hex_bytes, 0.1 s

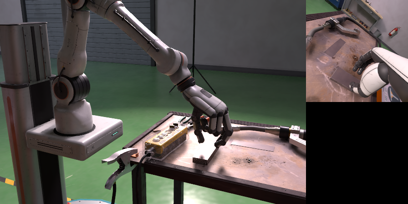R 188 427 991, 0 100 0, 90 0 -44, 38, tips 22 37 177, 34 96 178, 9 96 178, -14 57 94, -31 56 85. Camera 486, 0 28 96, 100 1 0

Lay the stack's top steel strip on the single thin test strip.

8047FC815800800800B9D800800800800800800800800800800800800800800800
